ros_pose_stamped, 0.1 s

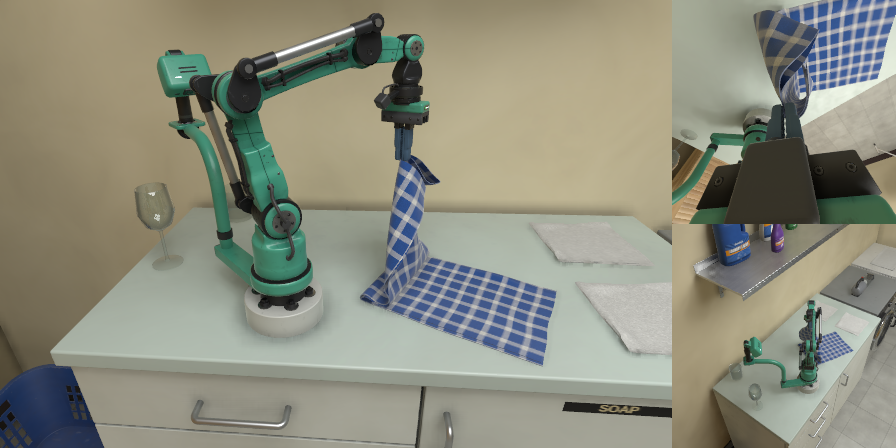R 246 -56 271, 0 -1 -100, 30 -96 1, 3. Camera -315 -536 484, 57 69 -44, 77 -64 -2
pose: {position: {x: 0.2463, y: -0.0559, z: 0.2705}, orientation: {x: 0.989, y: 0.150, z: 0.000, w: 0.004}}
gripper: {position: 0.0028}

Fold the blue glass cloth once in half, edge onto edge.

pose: {position: {x: 0.2312, y: -0.0064, z: 0.2585}, orientation: {x: 0.989, y: 0.150, z: -0.001, w: 0.001}}
gripper: {position: 0.0041}
